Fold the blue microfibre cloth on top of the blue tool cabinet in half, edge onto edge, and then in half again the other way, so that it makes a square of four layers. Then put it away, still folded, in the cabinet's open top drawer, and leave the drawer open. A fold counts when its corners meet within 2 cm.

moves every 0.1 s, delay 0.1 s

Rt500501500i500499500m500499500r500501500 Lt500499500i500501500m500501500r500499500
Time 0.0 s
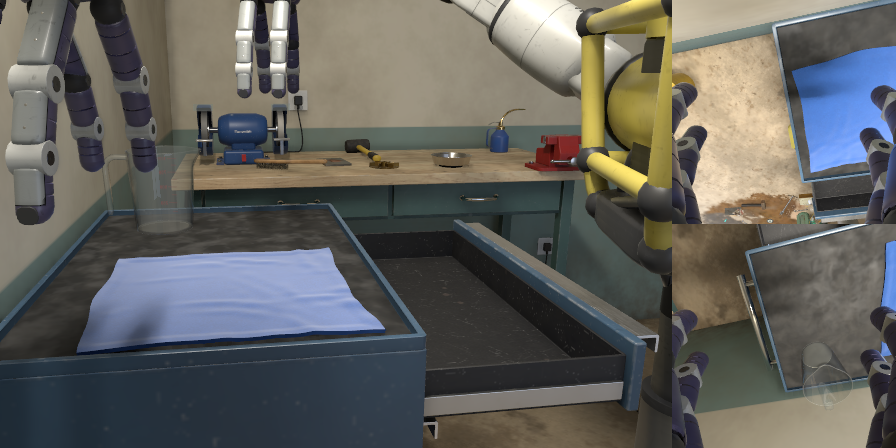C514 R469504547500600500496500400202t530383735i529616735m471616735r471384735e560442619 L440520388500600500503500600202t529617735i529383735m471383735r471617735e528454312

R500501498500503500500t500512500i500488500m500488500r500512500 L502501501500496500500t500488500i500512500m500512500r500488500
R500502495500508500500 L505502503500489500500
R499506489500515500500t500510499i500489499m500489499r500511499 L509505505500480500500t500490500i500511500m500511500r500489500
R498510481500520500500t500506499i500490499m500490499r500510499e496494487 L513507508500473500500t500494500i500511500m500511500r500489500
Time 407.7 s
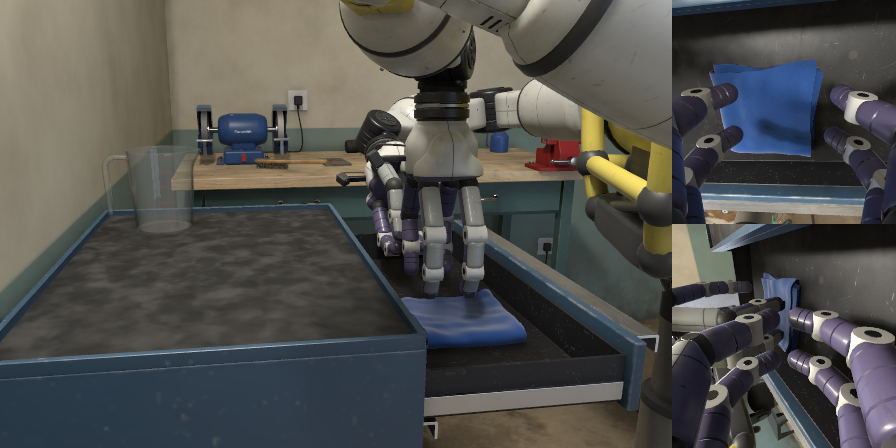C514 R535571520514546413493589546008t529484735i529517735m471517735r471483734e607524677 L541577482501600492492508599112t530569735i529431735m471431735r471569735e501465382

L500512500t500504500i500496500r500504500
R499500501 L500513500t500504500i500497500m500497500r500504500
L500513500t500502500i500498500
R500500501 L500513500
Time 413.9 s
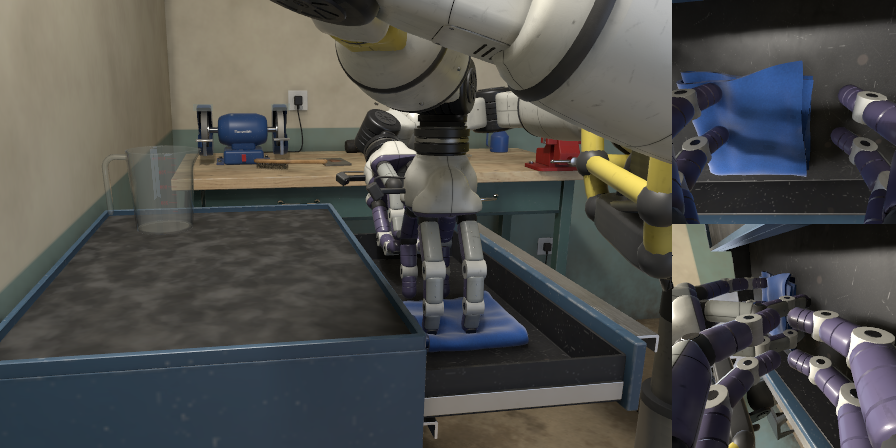C514 R535571521514546413493589546008t529484735i529517735m471517735r471483734e607524677 L541588482501600496492504600136t530577735i529416734m471415734r471577735e498471380

Li500508501m500508501
Li500507500m500507500
Li500506500m500506500
Lm500505500
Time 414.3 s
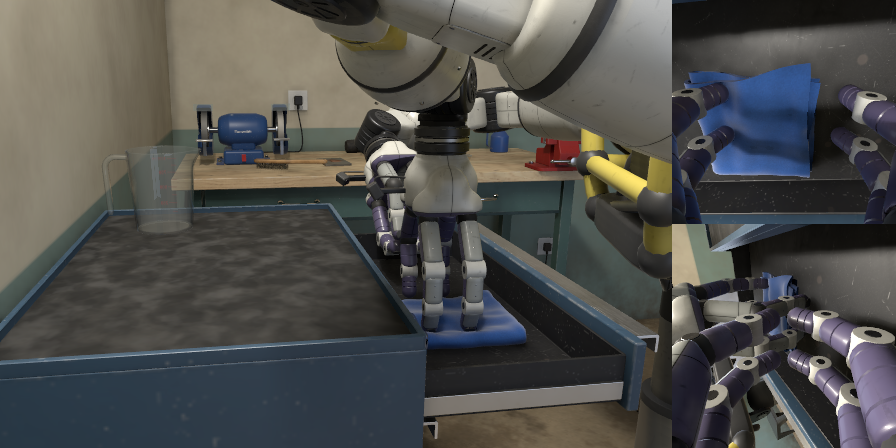C514 R535571521514546413493589546008t529484735i529517735m471517735r471483734e607524677 L541587482501600496492504600128t530577735i529423734m471423734r471577735e498471380

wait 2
L500496501e502495498
L500489501
L500483499
L498482497501500499500t500498500i500502500m500502500r500498500
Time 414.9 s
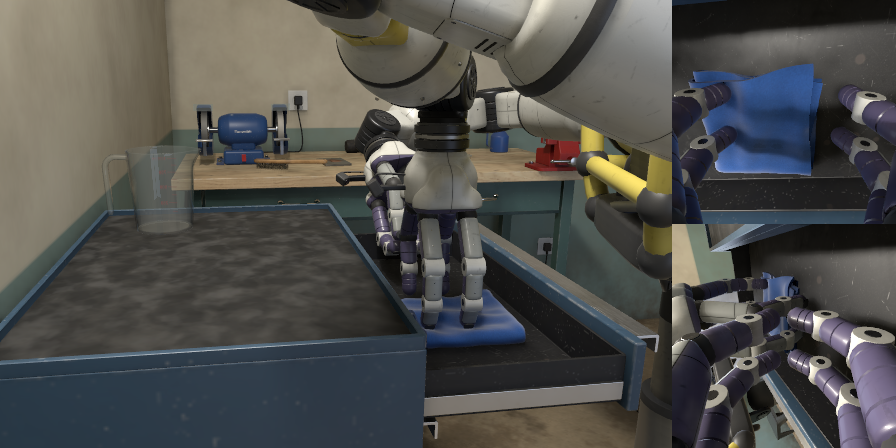C514 R535571521514546413493589546008t529484735i529517735m471517735r471483734e607524677 L541584482501600497492503600127t530577735i529425735m471425735r471577735e499469379

L496485493501500497500t500497500i500505500m500505500r500495500
L495490490501499495500t500499500i500501500m500501500r500499500
L494493489501499494500t500496500i500502500m500502500r500496500
L494495489501499494500t500494500i500509500m500509500r500491500
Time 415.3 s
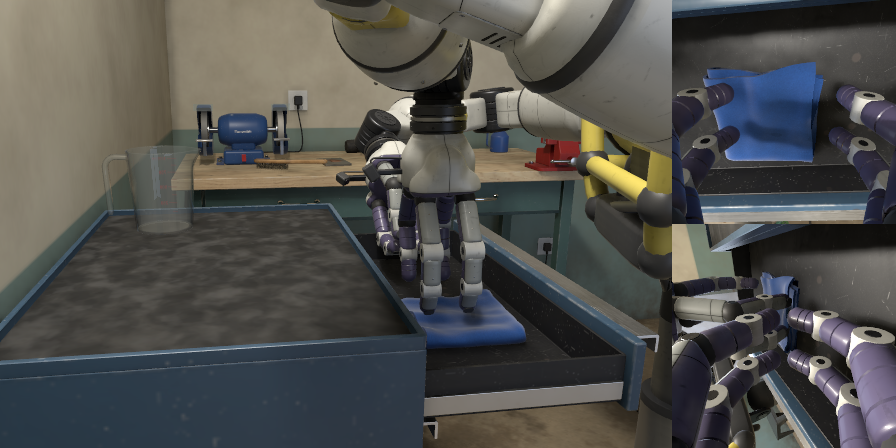C514 R535571521514546413493589546008t529484735i529517735m471517735r471483734e607524677 L539578479505600499492502600122t530575735i529428735m471428735r471574735e499470370

L493497490501499494500t500499500i500501500m500501500r500499500
L492500490501498494500t500499500i500502500m500503500r500498500
L491502491501498493500t500489499i500514499m500514499r500486499
L491503491501498493500t500495500i500505500m500505500r500495500
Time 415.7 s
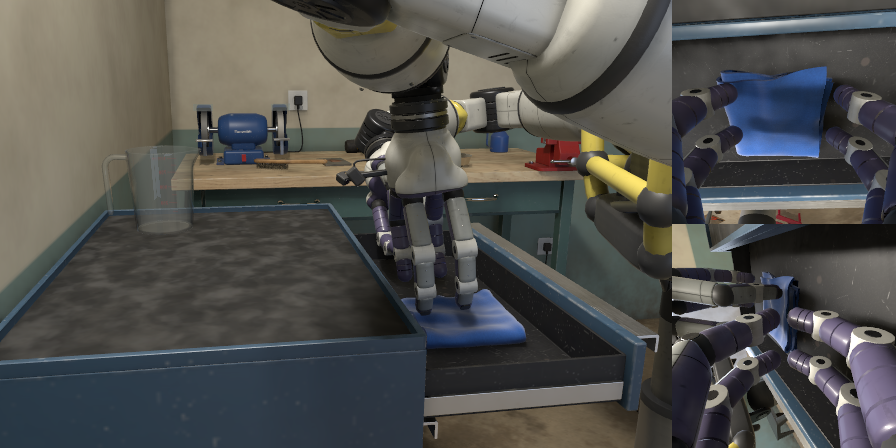C514 R535571521514547413493589546008t529484735i529517735m471517735r471483734e607524677 L537577475514599501490500599114t530571735i529432735m471432735r471570735e499476360

L493505493501499495500t500495500i500503500m500502500r500496500
L495507495500499497500t500498500i500500501m500499500r500499500
L498508497t500496500i500506500m500506500r500494500e499504497
L499508498500500500500t500499500i500501500m500501500r500499500e500501499
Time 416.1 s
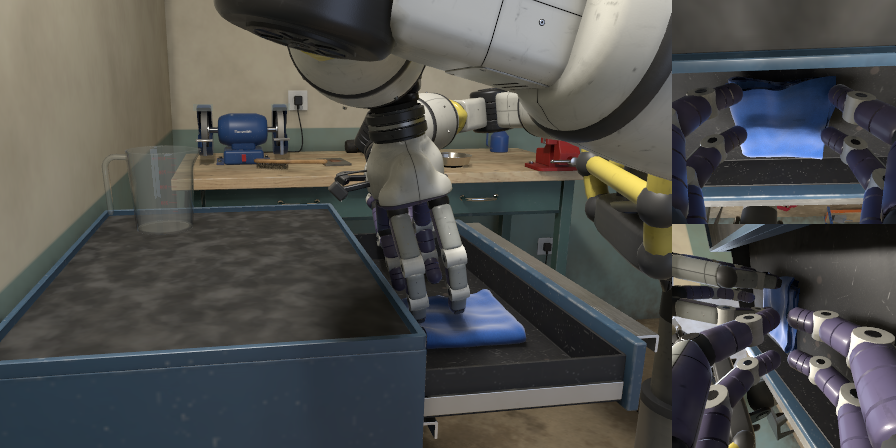C514 R535571521514547413493588546008t529484735i529517735m471517735r471483734e607524677 L534580473521598503488500599099t530563734i529439735m471439734r471562734e498480355

L500506499t500495500i500507499m500507500r500493500
L500502499500500500500t500498500i500498500m500498500r500501500
L500500500
Lt500499500i500501500m500501500r500499500
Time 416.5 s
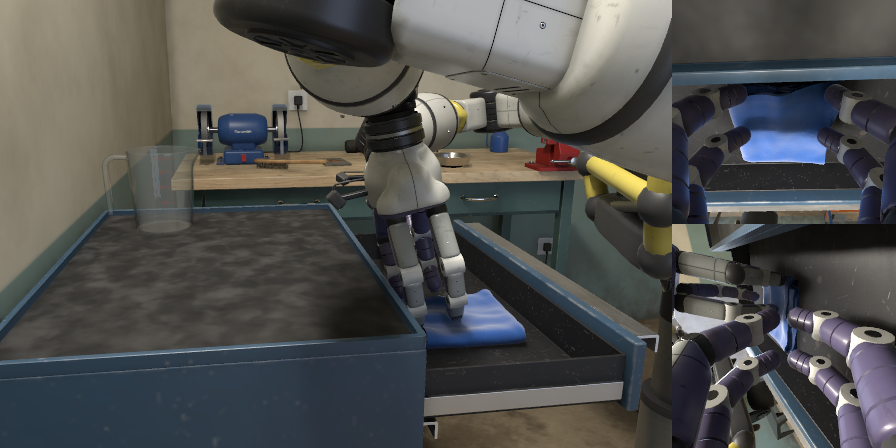C514 R535571521514546413493589546008t529484735i529517735m471517735r471483734e607524677 L534581472521598503488500599091t530559734i529443734m471443734r471558734e498481355

Lt500496499i500507499m500507499r500492499
Lt500499500i500502500m500501500r500498500
Lt500499500i500499500m500499500
Li500500501m500500501r500500501
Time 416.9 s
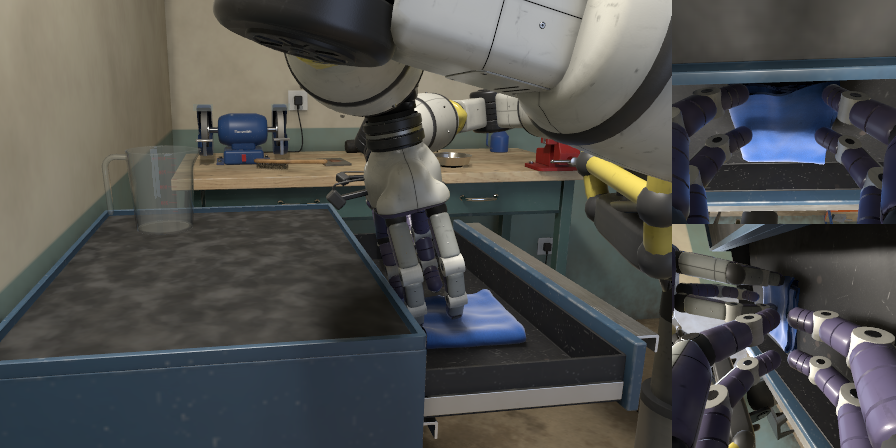C514 R535571521514546413493589546008t529484735i529517735m471517735r471483734e607524677 L534582472521598503488500599088t530558734i529445734m471444734r471556734e498481355

Lt500496500i500506500m500507500r500494500
Lt500499500i500501500m500501500r500499500
Lt500499500i500499500
Lr500503500
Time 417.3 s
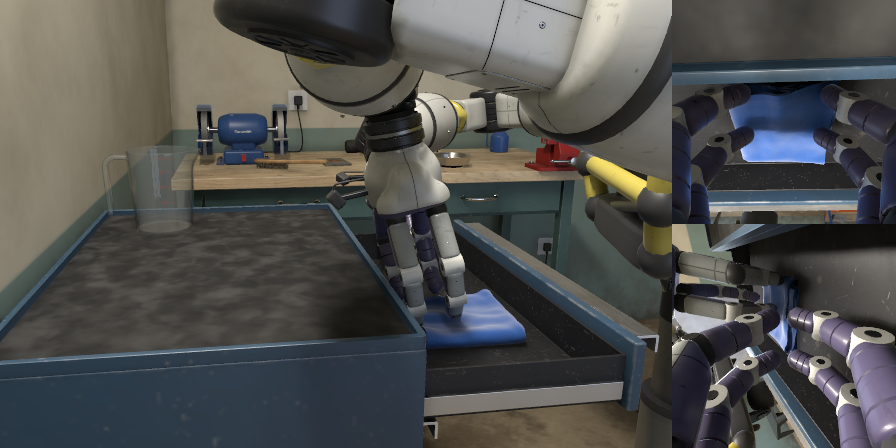C514 R535571521514546413493589546008t529484735i529517735m471517735r471483734e607524677 L534582472521598503488500599084t530556734i529446735m471446734r471554734e498481355

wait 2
L500501500
L500503500
L500505499
L500506499
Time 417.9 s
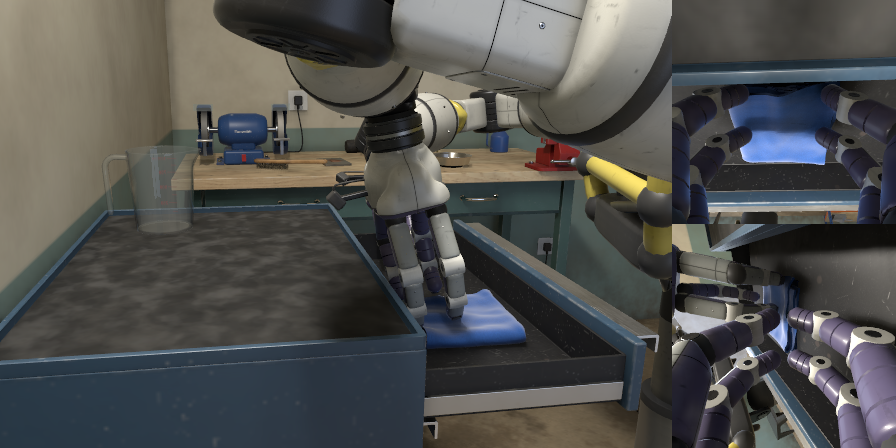C514 R535571521514546413493589546008t529484735i529517735m471517735r471483734e607524677 L534582472521598503488500599085t530556734i529445735m471445734r471555734e498481355

L500506499
L500505500
L500505500
L500506500
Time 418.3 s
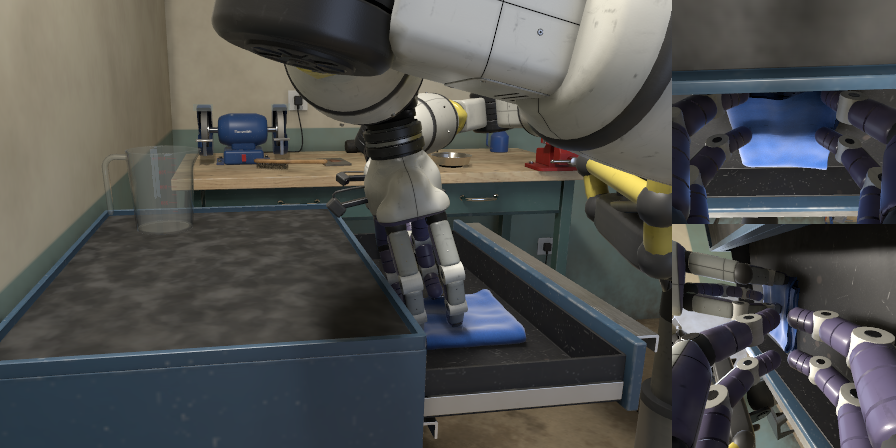C514 R535571521514547413493589546008t529484735i529517735m471517735r471483734e607524677 L534585472521598503488500599085t530556734i529445735m471445734r471555734e498483355

L500506500
L500504500
L500504500i500499500
L500504500
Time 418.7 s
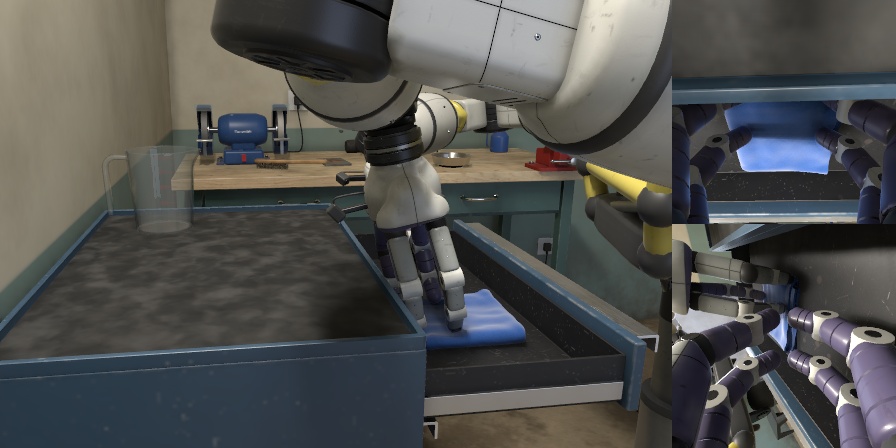C514 R535571521514546413493589546008t529484735i529517735m471517735r471483734e607524677 L534587472521598502488500599085t530556734i529445735m471445734r471555734e497484355

L500505500t500500501
L500505500
L500500500t500500501
hold
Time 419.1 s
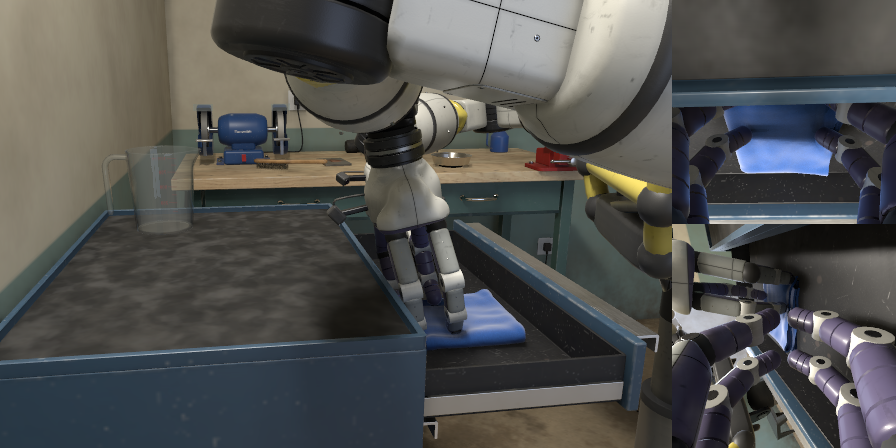C514 R535571521514546413493589546008t529484735i529517735m471517735r471483734e607524677 L534587472521598502488500599085t530555735i529445734m471445734r471555734e497484356

hold
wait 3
Lt500500499
L500503500i500499501
L500504500501501500500
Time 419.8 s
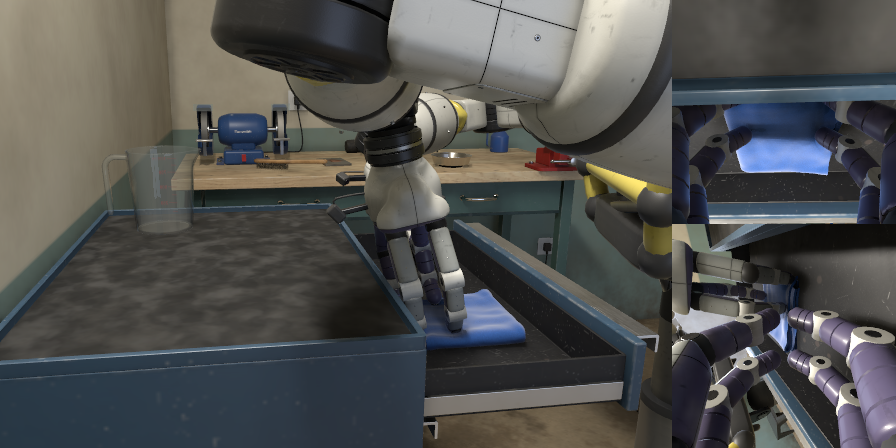C514 R535571521514546413493589546008t529484735i529517735m471517735r471483734e607524677 L534587472521598503488500599085t530555735i529445734m471445734r471555734e497484355

hold
L500503499501500500500
hold
hold
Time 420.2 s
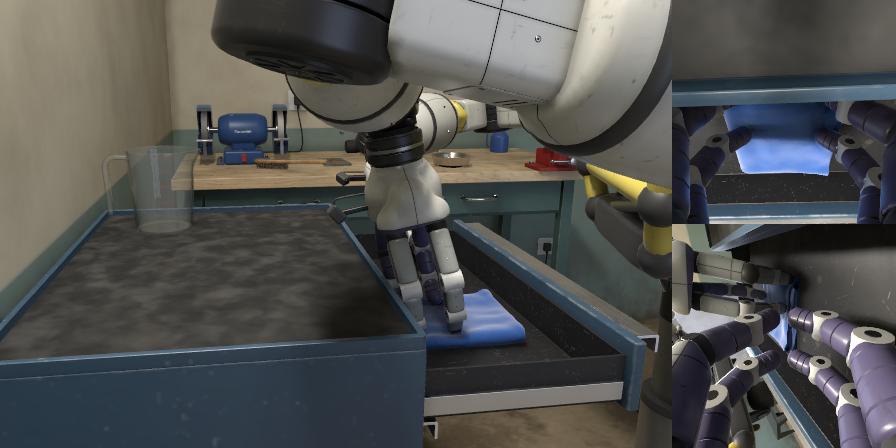C514 R535571521514546413493589546008t529484735i529517735m471517735r471483734e607524677 L534587472520598503489499599084t530555734i529445735m471445734r471555734e497484355

Li500498500
Lt500500501
Lt500502501i500496501m500498501r500503500
L500503499i500496501m500497501
Lt500504500i500494501m500496500r500505500
L501503498t500504500i500493501m500496500
L501503498501499500500t500506500i500491501m500494500r500505500
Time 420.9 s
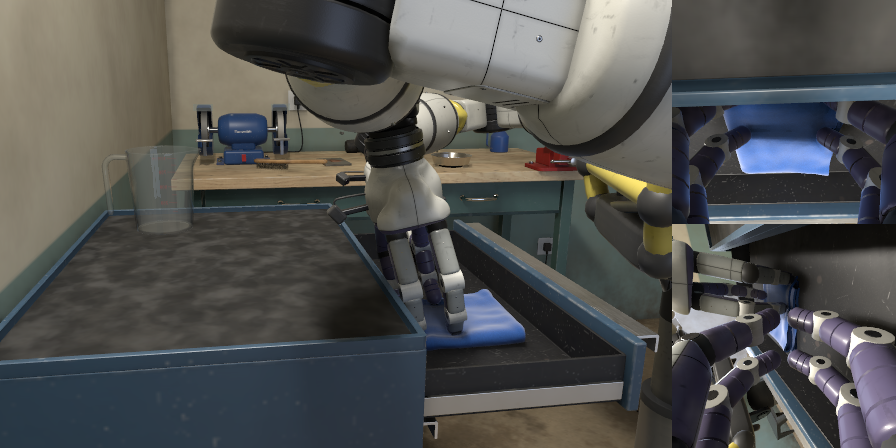C514 R535571521514546413493589546008t529484735i529517735m471517735r471483734e607524677 L534587472520598503489499599087t529557735i529445734m471443735r471558734e498484355

L501503498t500505500i500490501r500504500
L501503497t500506500i500488501m500494500r500505500
Lt500504500i500489501r500504501
L501503497t500505500i500488501m500495500r500506501
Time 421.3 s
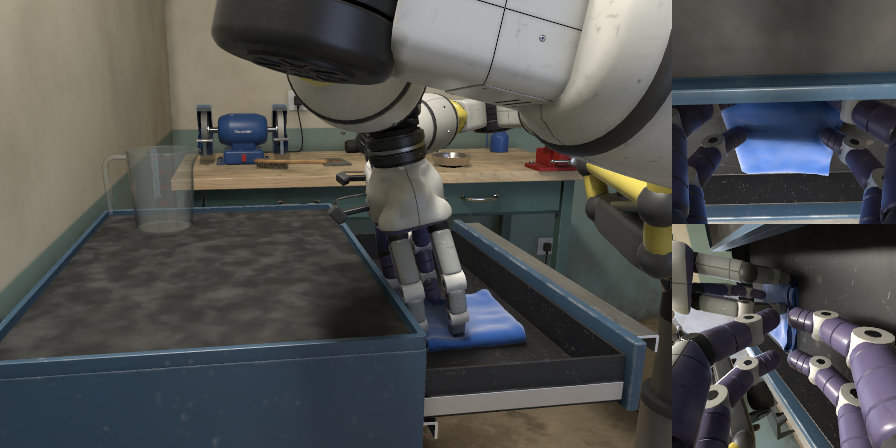C514 R535571521514546413493589546008t529484735i529517735m471517735r471483734e607524677 L534587471520598504488499599098t529563735i529440734m471437735r471562734e498484354

Lt500501500i500489500m500496500
L501503497i500489500m500496500r500505500
L501503497501499499500m500497500
Li500497501m500499500r500501500
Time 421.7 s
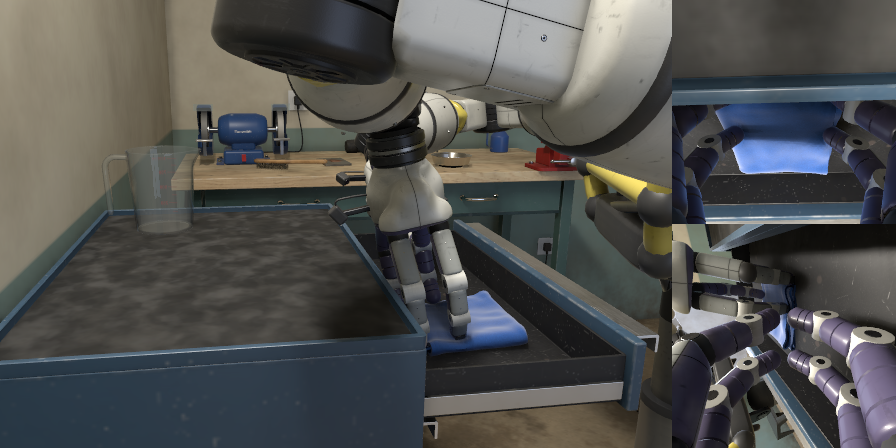C514 R535571521514546413493589546008t529484735i529517735m471517735r471483734e607524677 L535587470520598503488499599108t529565735i529432734m471433735r471568735e498484353

L501503499t500496499i500508500m500508499r500492499
Lt500491499i500516499m500515499r500484498
L501503500501500500500t500487499i500523498m500521498r500479498
Li500517499m500514499r500486499
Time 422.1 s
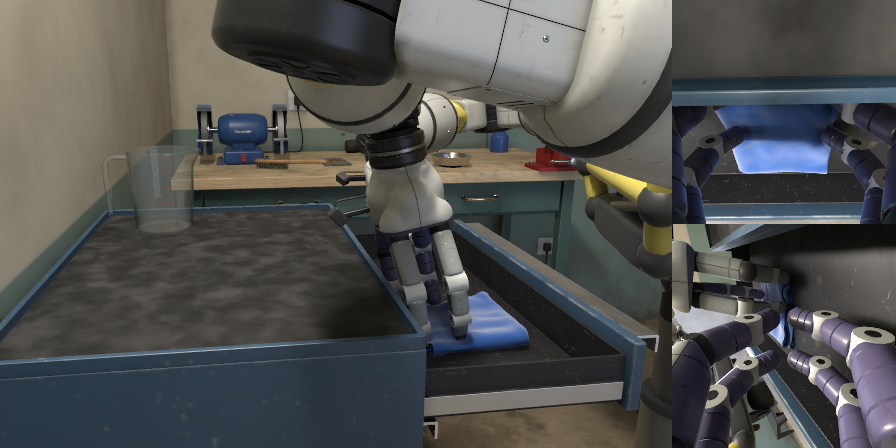C514 R535571521514546413493589546008t529484735i529517735m471517735r471483734e607524677 L535587470520598503487500599093t529559734i529440733m471442734r471557734e498484353

Lt500492500m500508500
Lt500492500i500507501m500507500r500494500
Lt500493500i500507501m500507500r500494500
Lt500493499i500507500m500507499r500493499
